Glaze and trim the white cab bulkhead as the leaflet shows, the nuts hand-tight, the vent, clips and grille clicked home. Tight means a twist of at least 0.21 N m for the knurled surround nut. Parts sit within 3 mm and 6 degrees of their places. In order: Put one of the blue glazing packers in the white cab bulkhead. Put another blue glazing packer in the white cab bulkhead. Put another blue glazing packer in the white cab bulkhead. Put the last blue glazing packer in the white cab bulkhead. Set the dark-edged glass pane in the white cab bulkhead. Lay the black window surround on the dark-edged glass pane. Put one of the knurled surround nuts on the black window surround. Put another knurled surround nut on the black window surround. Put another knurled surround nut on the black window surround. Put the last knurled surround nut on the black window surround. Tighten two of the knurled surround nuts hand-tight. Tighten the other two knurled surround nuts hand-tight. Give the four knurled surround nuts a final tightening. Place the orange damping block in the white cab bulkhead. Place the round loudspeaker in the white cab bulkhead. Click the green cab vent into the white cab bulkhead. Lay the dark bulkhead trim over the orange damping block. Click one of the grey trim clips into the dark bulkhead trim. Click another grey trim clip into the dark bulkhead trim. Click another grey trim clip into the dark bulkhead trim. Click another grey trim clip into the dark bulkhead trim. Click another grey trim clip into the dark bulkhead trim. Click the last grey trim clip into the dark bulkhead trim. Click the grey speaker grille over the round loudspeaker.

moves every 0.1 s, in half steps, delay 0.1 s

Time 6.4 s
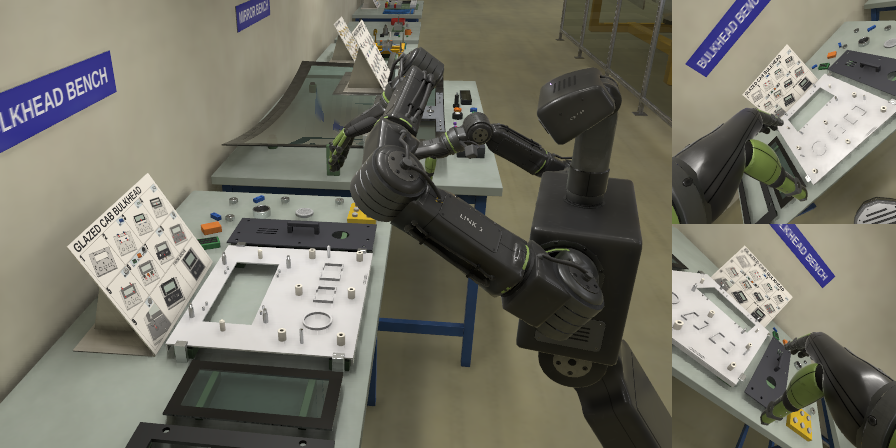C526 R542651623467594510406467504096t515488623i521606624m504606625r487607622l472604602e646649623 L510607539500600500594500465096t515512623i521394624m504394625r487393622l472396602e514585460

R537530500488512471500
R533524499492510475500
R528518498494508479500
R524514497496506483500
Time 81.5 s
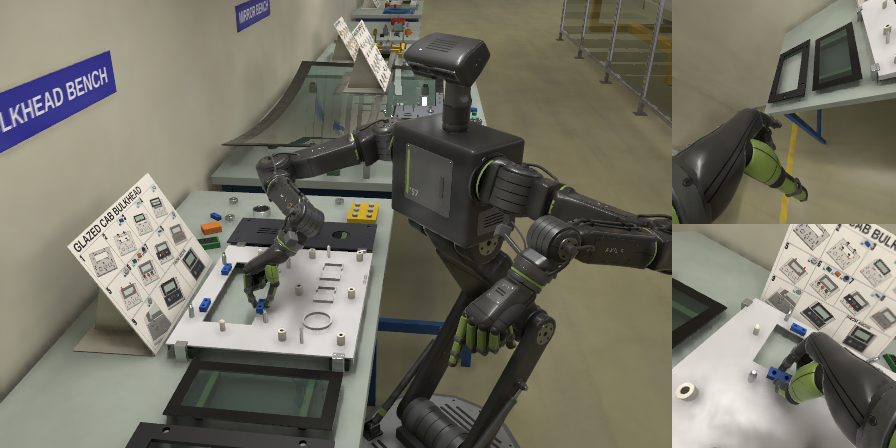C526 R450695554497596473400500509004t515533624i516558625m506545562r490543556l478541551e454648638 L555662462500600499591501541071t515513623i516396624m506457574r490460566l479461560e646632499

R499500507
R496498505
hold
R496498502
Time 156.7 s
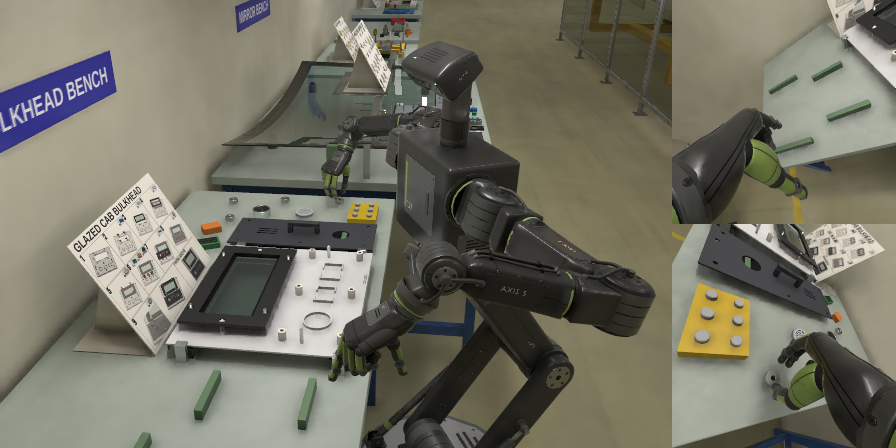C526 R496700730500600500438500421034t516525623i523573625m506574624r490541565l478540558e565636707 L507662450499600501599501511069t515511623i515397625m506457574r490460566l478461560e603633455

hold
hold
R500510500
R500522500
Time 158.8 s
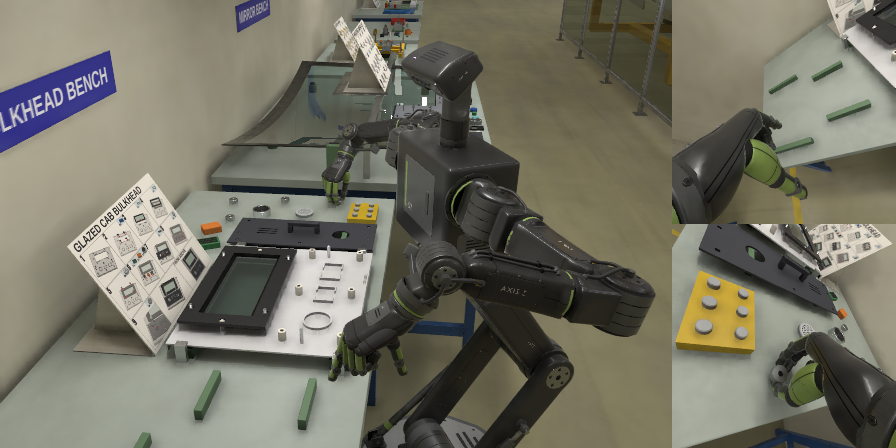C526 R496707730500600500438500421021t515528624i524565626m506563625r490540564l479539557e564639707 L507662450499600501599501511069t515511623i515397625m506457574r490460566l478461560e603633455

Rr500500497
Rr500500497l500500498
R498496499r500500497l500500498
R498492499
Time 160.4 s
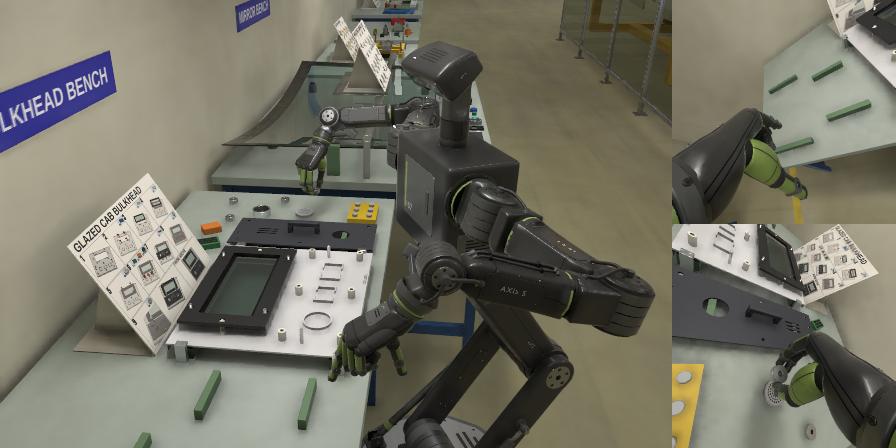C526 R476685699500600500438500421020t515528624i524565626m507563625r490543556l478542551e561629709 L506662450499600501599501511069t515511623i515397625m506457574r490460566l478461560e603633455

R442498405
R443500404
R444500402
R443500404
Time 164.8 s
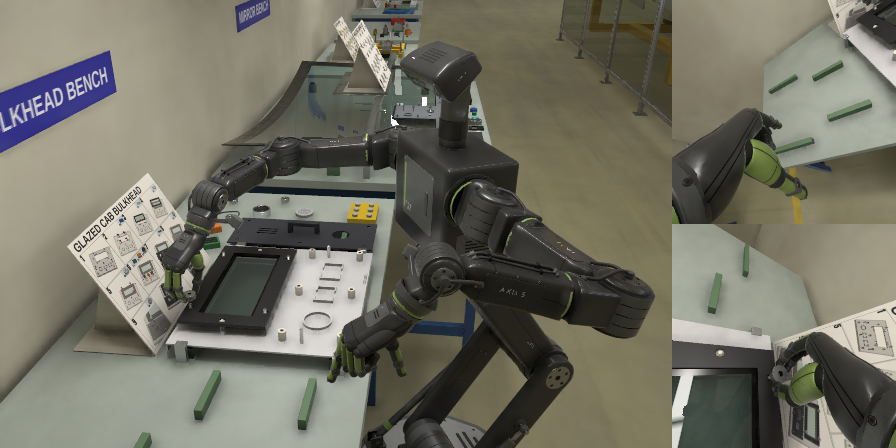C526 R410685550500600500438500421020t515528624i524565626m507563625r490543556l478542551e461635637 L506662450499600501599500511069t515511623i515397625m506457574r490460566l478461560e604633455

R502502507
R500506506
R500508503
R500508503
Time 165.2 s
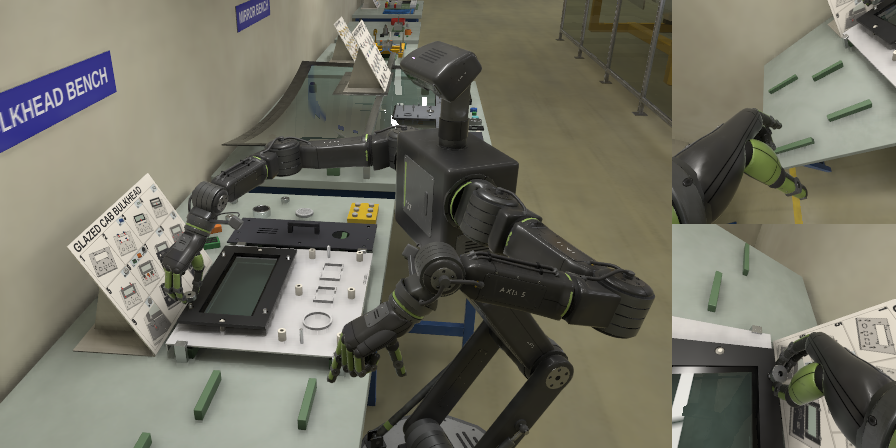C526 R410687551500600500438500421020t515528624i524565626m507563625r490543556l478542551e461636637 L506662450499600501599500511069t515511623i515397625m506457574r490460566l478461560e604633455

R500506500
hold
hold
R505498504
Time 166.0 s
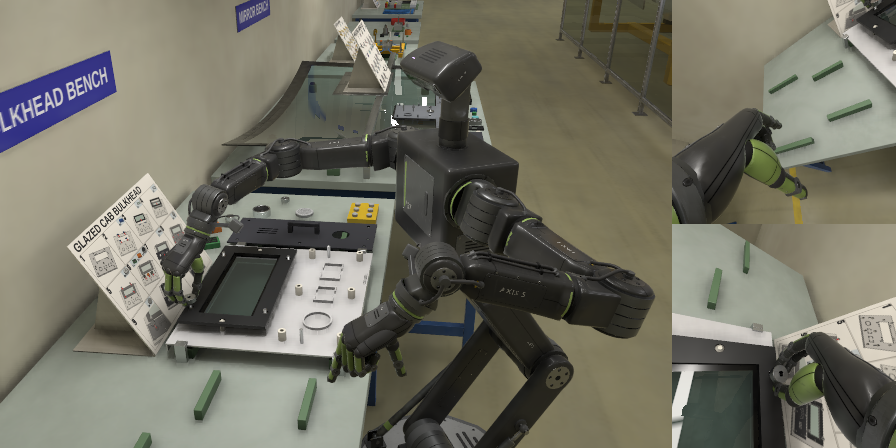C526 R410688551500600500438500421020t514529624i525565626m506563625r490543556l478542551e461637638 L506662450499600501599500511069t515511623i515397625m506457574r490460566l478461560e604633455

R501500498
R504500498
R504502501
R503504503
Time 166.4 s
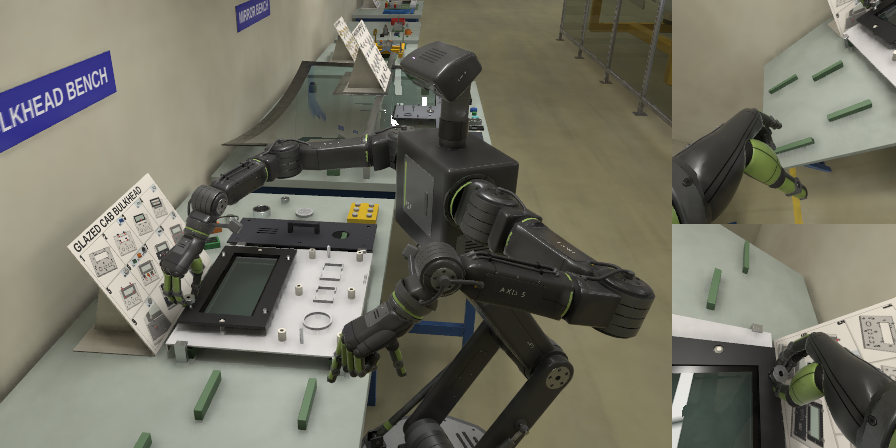C526 R410688550500600500438500421020t513529624i525565625m506563625r490543556l478542551e461637637 L506662450499600501599500511069t515511623i515397625m506457574r490460566l478461560e604633455

R502506504
R503506503t504516495
R503506503
hold
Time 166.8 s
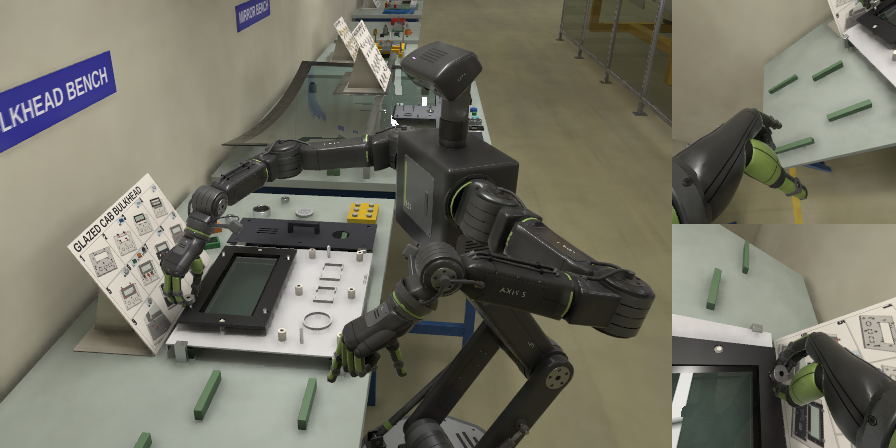C526 R410688550500600500438500422020t513529624i525565625m506563625r490543556l478542551e461637637 L506662450499600501599500511069t515511623i515397625m506457574r490460566l478461560e604633455

hold
R505508504501534498500e501510496
R505508504501568498500e503534481
R503508503501586498500e506544466
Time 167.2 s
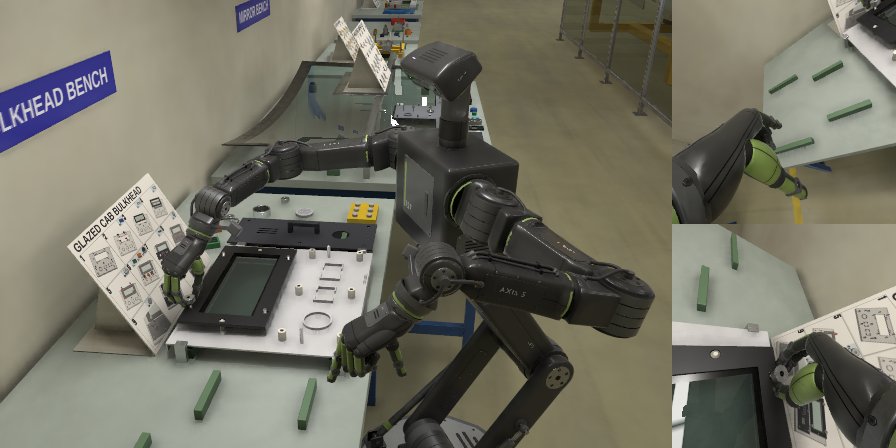C526 R410689551500600500426500433020t514529624i525565625m506563625r490543556l478542551e461638637 L506662450499600501599500511069t515511623i515397625m506457574r490460566l478461560e604633455

R500506503500598500500e504526446
R500502503502586501500
R499500504502546501500t504516496i498490497m500497499
R497500503502514501500
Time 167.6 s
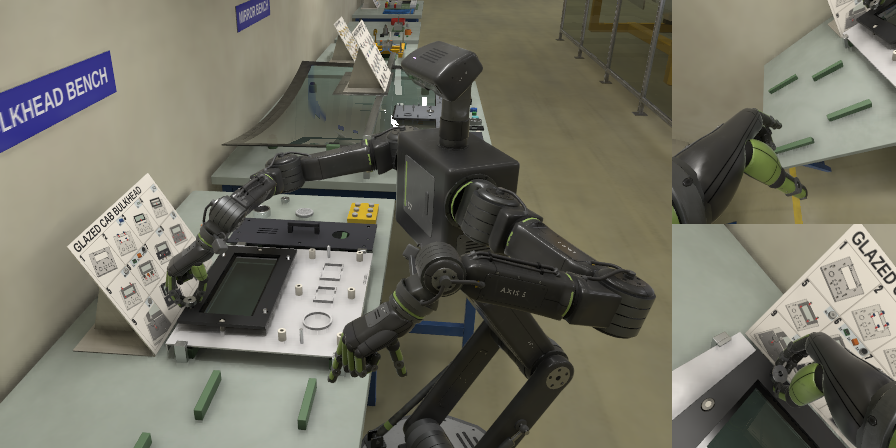C526 R411690550501600500401501488019t513528624i525564625m506561624r490543556l478542551e462644627 L506662450499600501599500511069t515511623i515397625m506457574r490460566l478461560e604633455

hold
Rt506518495
hold
hold
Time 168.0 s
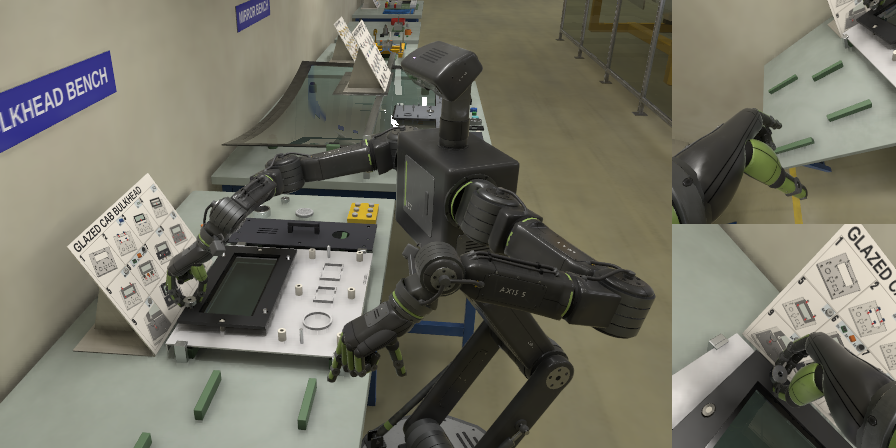C526 R411690550500600500400500490019t514528624i525564625m506560624r490543556l478542551e462644626 L506662450499600501599500511069t515511623i515397625m506457574r490460566l478461560e603633455

R502498501
hold
hold
hold
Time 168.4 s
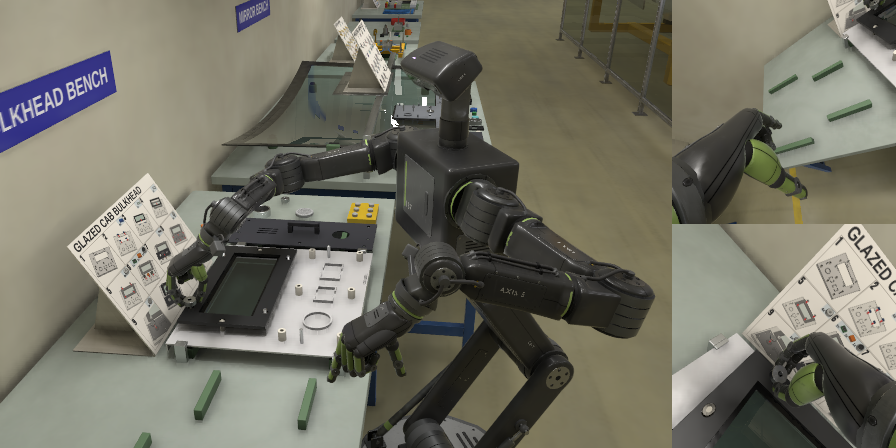C526 R411689550500600500400500490019t514528624i525564625m506561624r490543556l478542551e462644626 L506662450499600501599500511069t515511623i515397625m506457574r490460566l478461560e603633455

Rt503511497i498493498m500499499
R497500503t501503500i500498500m500499500
R496502505t500498500i500501500m500501500
Rt500497500i500504500m500504500
Rt501495500i500507500m500510501r500499501l500500501
Rt501489500i500511500m500514501r500498504l500498504
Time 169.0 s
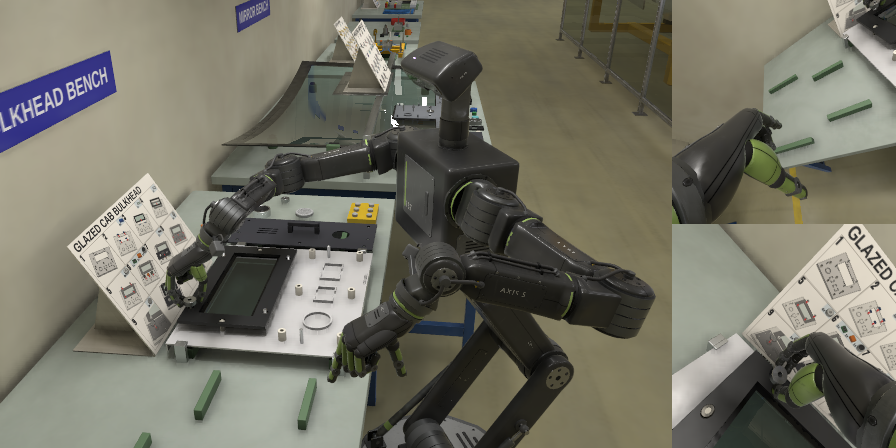C526 R410690550500600500400500490024t513525624i525566625m506562624r490543556l478542551e462644626 L506662450499600501599500511069t515511623i515397625m506457574r490460566l478461560e604633455

Rt501490500i499509500l500499503
Rt501496500m501506500r500498506l501498505
Rr500500504l501500503
Rr500500504l500501503
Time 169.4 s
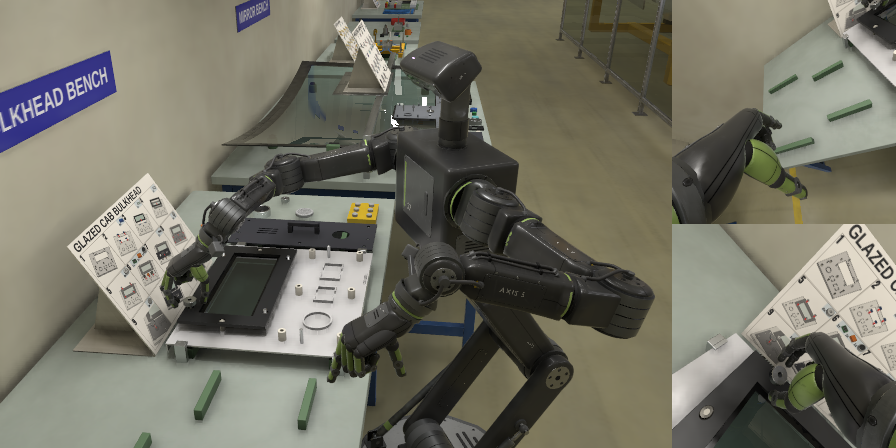C526 R410690551500600500400500490046t515515624i524577625m506576625r490541560l478540555e462644626 L506662450500600501599500511069t515511623i515397625m506457574r490460566l478461560e604633455

Rt500501500m500501500r500500502l500500502
Rr500499503
R502496501r500500502
R502492501l501500501
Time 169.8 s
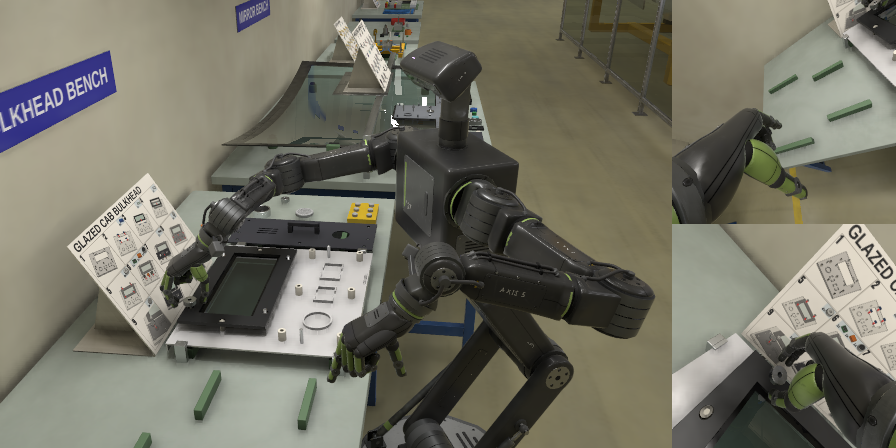C526 R410690551500600500400500490045t515516624i524577625m506577625r490540565l478540558e462644626 L506662450499600501599500511069t515511623i515397625m506457574r490460566l478461560e604633455

R501486508r500500501l501500501
R499480528
R500478552500502500500l500499501
R500484577498508499500
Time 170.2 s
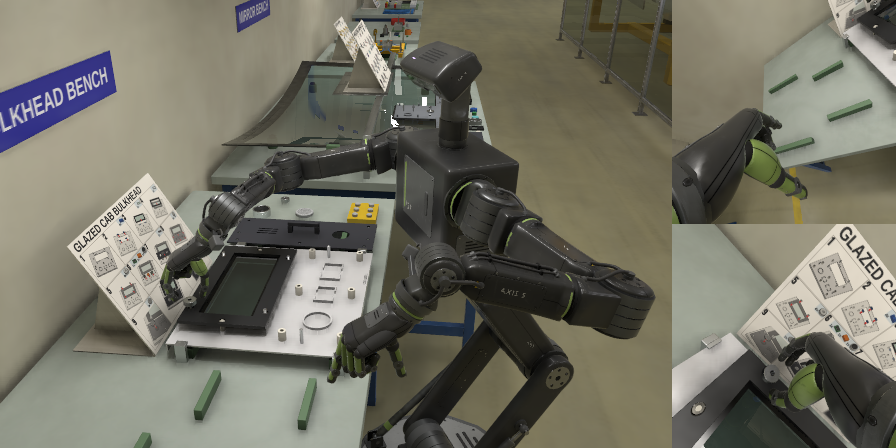C526 R410687554500600500400500490045t515517624i524577625m506577625r490540566l479540559e461643628 L506662450499600501599500511069t515511623i515397625m506457574r490460566l478461560e604633455

R502492596498514499500
R504496606500516500500e509500584
R502498608500514500500e514494585
R501498606501512498500
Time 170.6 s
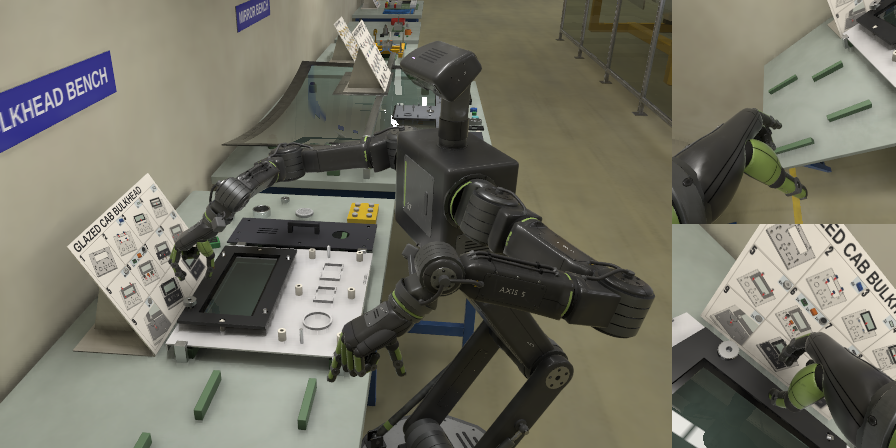C526 R410686575500600500400500500045t515517624i524577625m506577625r490540566l478539560e462643645 L506662450499600501599500511069t515511623i515397625m506457574r490460566l478461560e604633455

R501500603501512498500
R501500606500512500500
R498502609500512500500
R499502612500514500500e537490577
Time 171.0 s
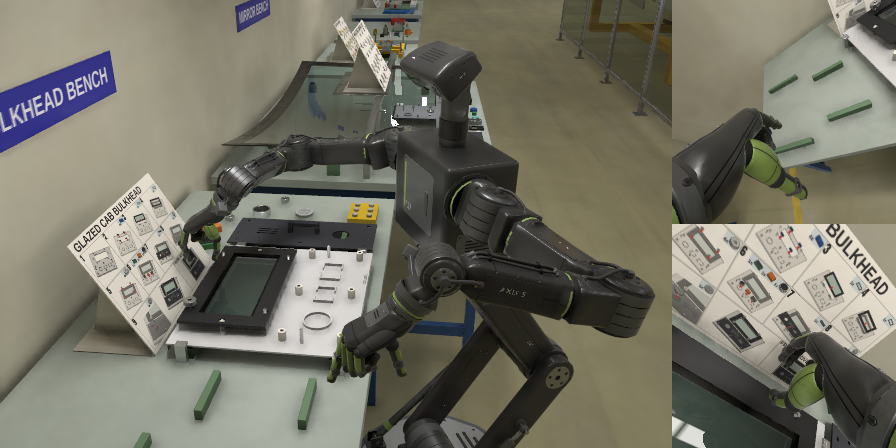C526 R410686598500600500400500510045t515517624i524577625m506577625r490540566l478539560e468643663 L506662450499600501599500511069t515511623i515397625m506457574r490460566l478461560e604633455

R500504611501514498500
R497500611501512498500
R497498608500512500500
R495498604500512500500
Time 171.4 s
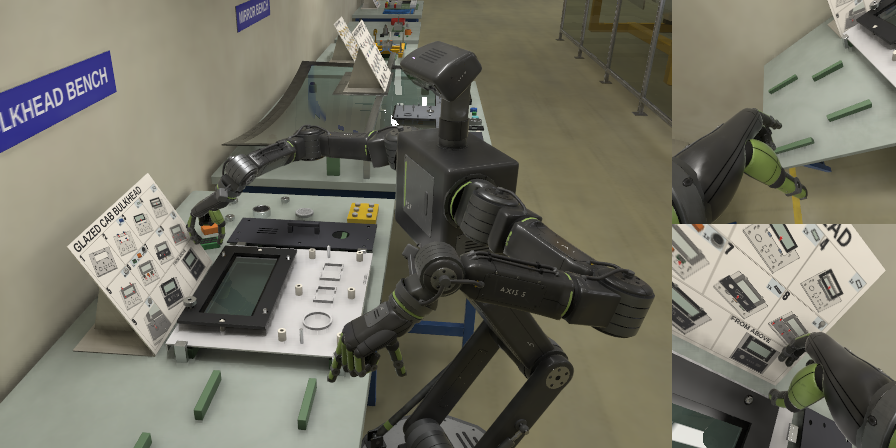C526 R409686622500600500402500519045t515517624i524577625m506577625r490540566l478539560e477641679 L506662450499600501599500511069t515511623i515397625m506457574r490460566l478461560e604633455

R495496604500514500500
R498496604500514500500
R501498606500512500500
R502498608500512500500e544478541
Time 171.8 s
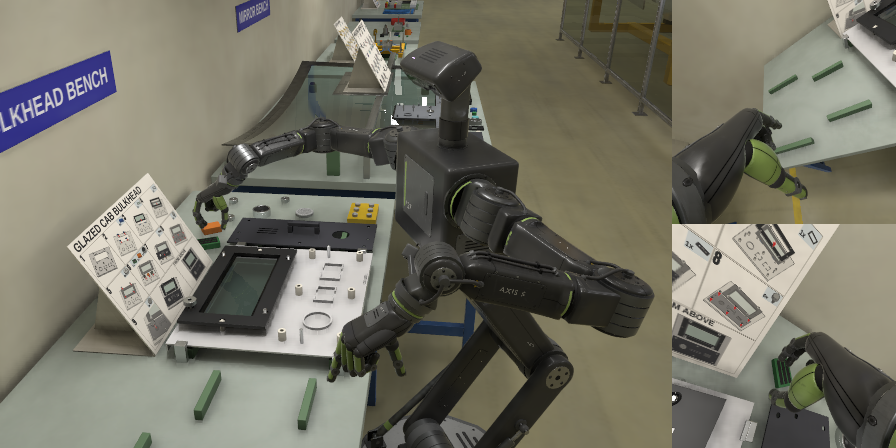C526 R408686645500600500404500529045t515517624i524577625m506577625r490540566l478539560e486639690 L506662450499600501599500511069t515511623i515397625m506457574r490460566l478461560e603633455

R502498608500512500500
R502496608500512500500
R502498605500514500500
R501498606500514500500
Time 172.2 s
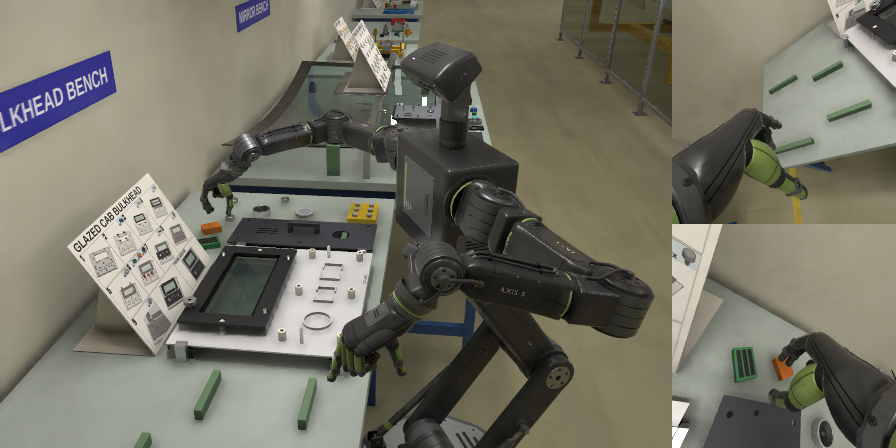C526 R408686668501600500407501538045t515517624i524577625m506577625r490540566l478539560e496635699 L506662450499600501599500511069t515511623i515397625m506457574r490460566l478461560e603633455

R498498609502512501500
R498498607502512501500
R499498605500514500500
R498498607500514500500
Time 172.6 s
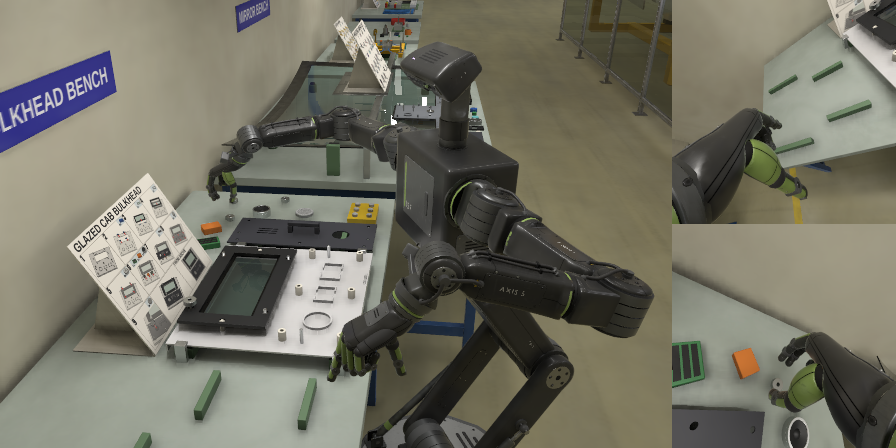C526 R408686692501600500412501547045t515517624i524577625m506577625r490540566l478539560e503634703 L506662450499600501599500511069t515511623i515397625m506457574r490460566l478461560e603633455

R498498607502512501500
R498498607502512501500
R499498605500514500500
R499504602500516500500
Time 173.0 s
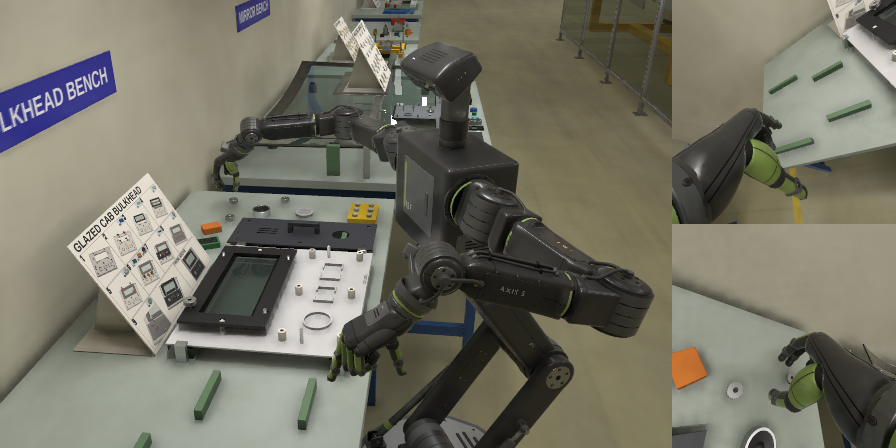C526 R407686716501600500417501555045t515517624i524577625m506577625r490540566l478539560e505633704 L506662450499600501599500511069t515511623i515397625m506457574r490460566l478461560e603633455

R498516591502514501500
R498542570502508501500
R498560543
R499556520e486512488
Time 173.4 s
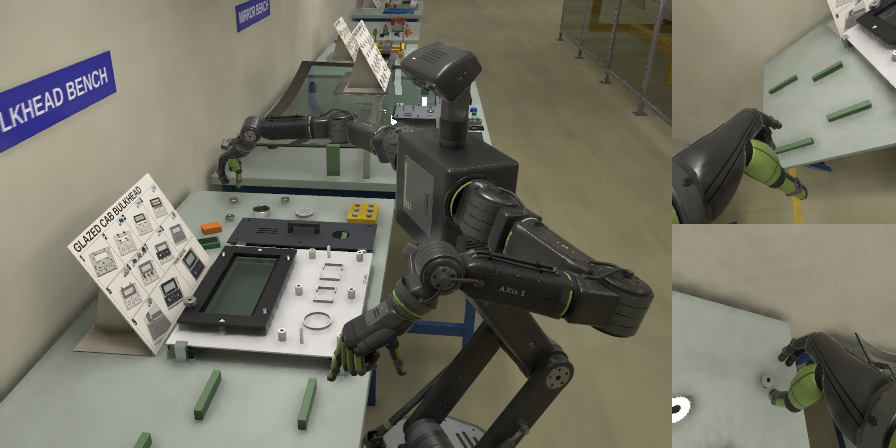C526 R407693733501600499421501562045t515517624i524577625m506577625r490540566l478539560e501636701 L506662450499600501599500511069t515511623i515397625m506457574r490460566l478461560e603633455

R500538503e492504493
R501516498
hold
hold
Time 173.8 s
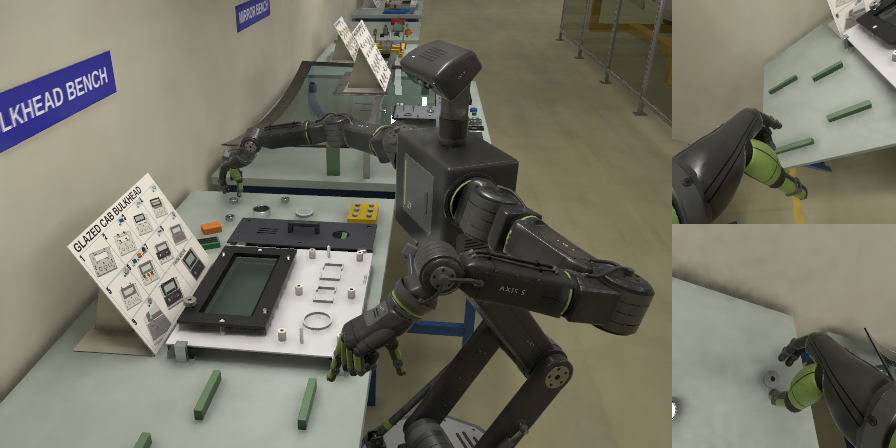C526 R407700735501600500421501562045t515517624i524577625m506577625r490540566l478539560e498638700 L506662450500600501599500511069t515511623i515397625m506457574r490460566l478461560e604632455

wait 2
R501498498
hold
R501502498
R503512497
R505520494
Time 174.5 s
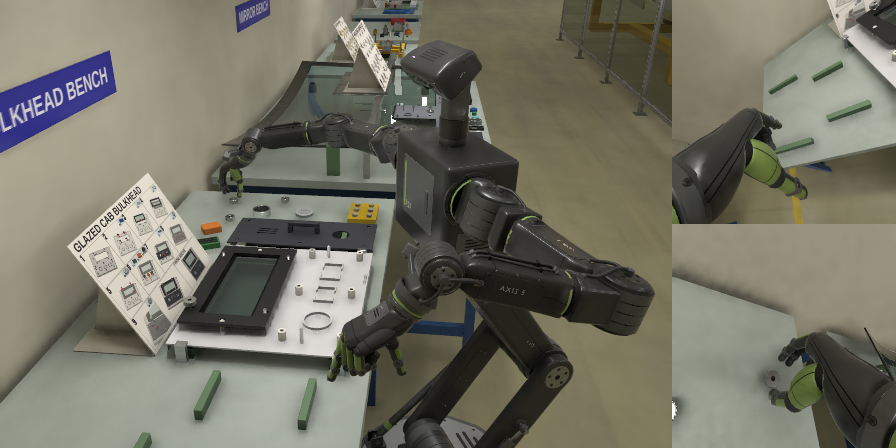C526 R407701735500600500421500562045t515517624i524577625m506577625r490540566l478539560e498638700 L506662450499600501599500511069t515511623i515397625m506457574r490460566l478461560e604632455

R504522495502500501500
R503518500
R501512498
R503508500
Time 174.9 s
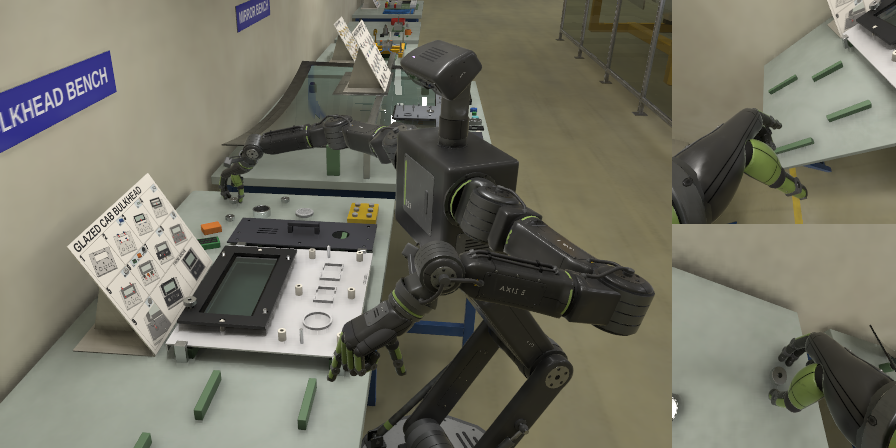C526 R407706734500600500421500562045t515517624i524577625m506577625r490540566l478539560e498639699 L506662450499600501599500511069t515511623i515397625m506457574r490460566l478461560e604632455

hold
hold
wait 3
R501496496
hold
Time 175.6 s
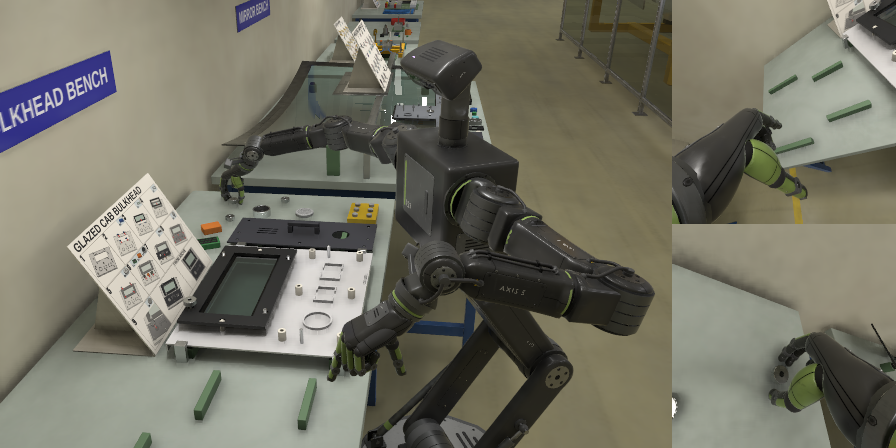C526 R407707734500600500421500562045t515517624i524577625m506577625r490540566l478539560e498639699 L506662450499600501599500511069t515511623i515397625m506457574r490460566l478461560e604632455

R503498497
hold
hold
Rt500502500i500498500m500498500
Rt500512500i500488500m500488500
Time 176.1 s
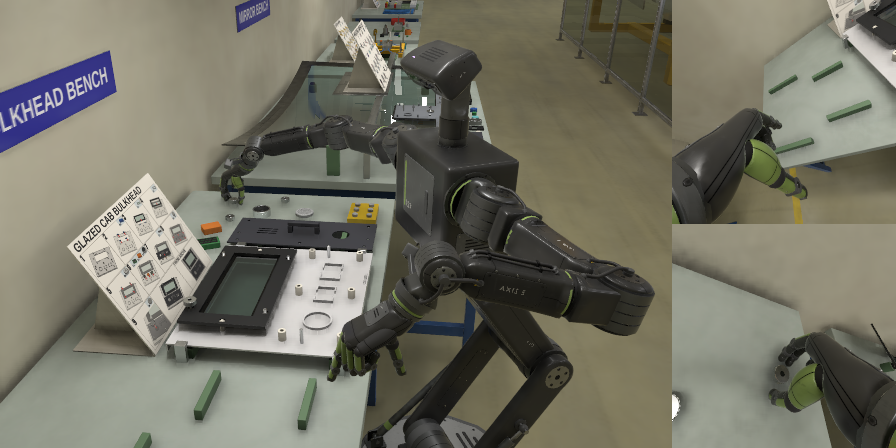C526 R408707734500600500421500562045t515517624i524577625m506577625r490540566l478539560e499639699 L506662450499600501599500511069t515511623i515397625m506457574r490460566l478461560e604632455

Rt500512500m500488500
Rt500511500i500488500m500488500
Rt500509500i500495500m500494500
Rt500503499i499499499m500498499r500500499
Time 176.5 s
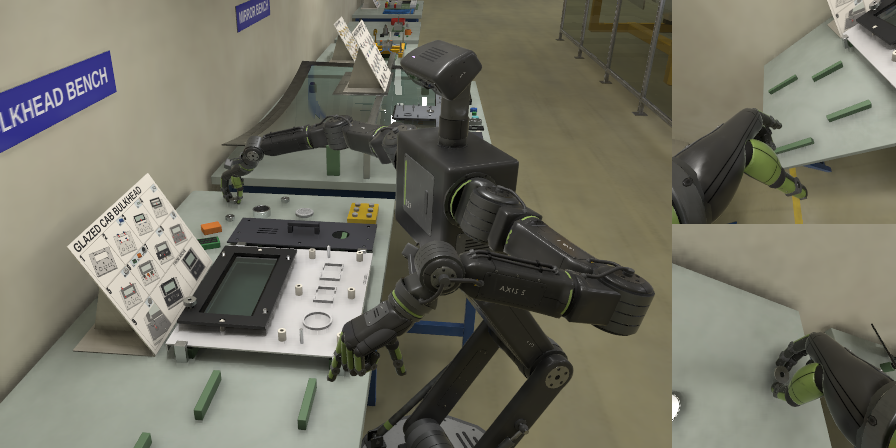C526 R408707734500600500421500562023t515527625i524565626m506565626r490540566l478539560e499639699 L506662450499600501599500511069t515511623i515397625m506457574r490460566l478461560e604632455

Rt501509497i499497498m500496497r500500497l501501498
Rt502515494i499493497m500493496
Rt501516495r500500497l501500497
Rt501516495i499492498m499492497r500500497l500500497
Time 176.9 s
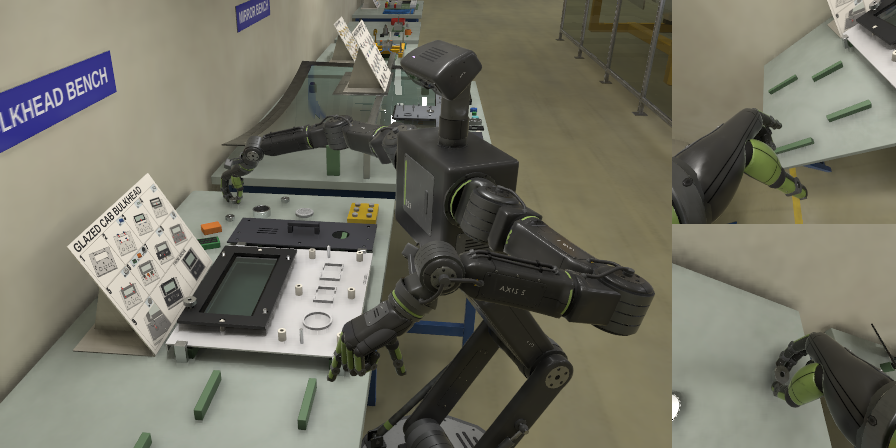C526 R408707734500600500421500562021t516528624i524565625m507565625r490540564l479540558e499639699 L506662450499600501599500511069t515511623i515397625m506457574r490460566l478461560e604632455

Rr500500497
Rr500500497l500500498
Rr500500497l501501498
R501494498
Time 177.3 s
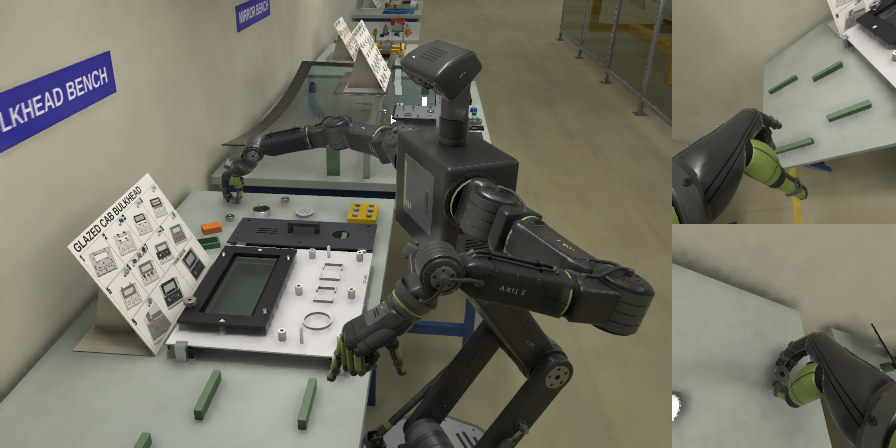C526 R408707734500600500421500562021t516529624i524565625m506565625r490540560l479540555e498639699 L506662450499600501599500511069t515511623i515397625m506457574r490460566l478461560e604632455

R501490498t500515496r500501497l500501498
R500472500
R500450500
R503428497r500501499l500501498
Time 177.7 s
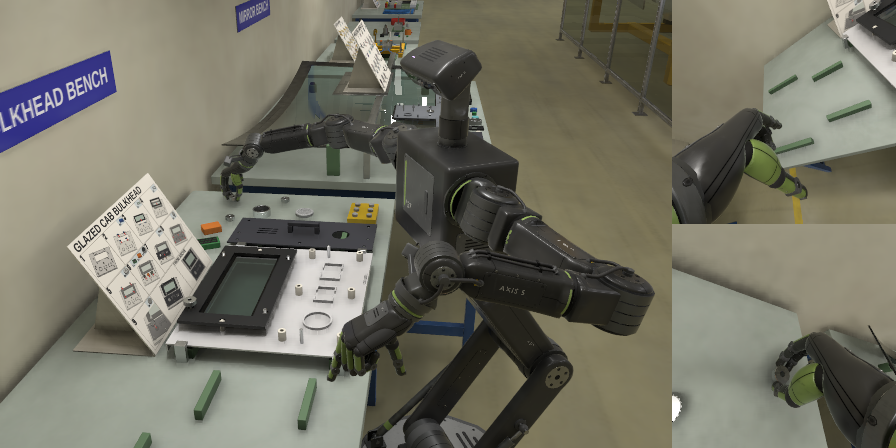C526 R407703734500600500421500562021t515529624i524565625m506565625r490541557l479541552e499638700 L506662450500600501599500511069t515511623i515397625m506457574r490460566l478461560e604632455

R505410488
R506416471500496500500
R508436454500490500500r499501499
R507462440498480499500
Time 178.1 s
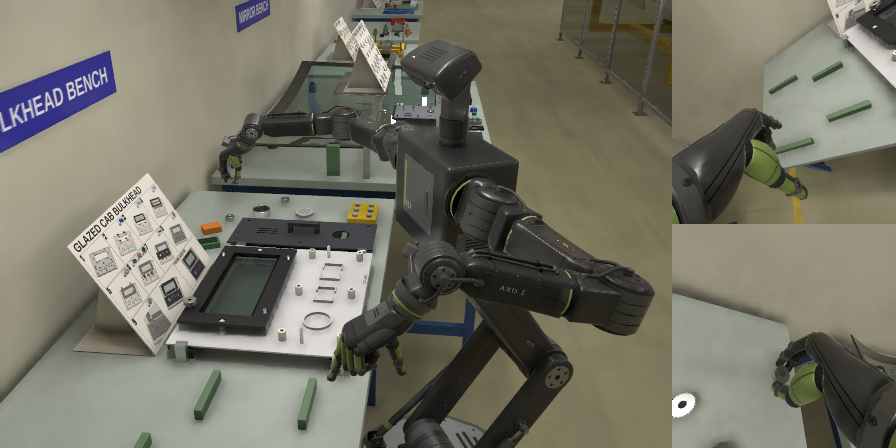C526 R408686729500600501420499560021t515529624i524565625m506565625r490542557l478542551e503634703 L506662450499600501599500511069t515511623i515397625m506457574r490460566l478461560e604632455

R506480434498470499500
R507490424500464500500
R509496410500462500500
R510498403498464499500
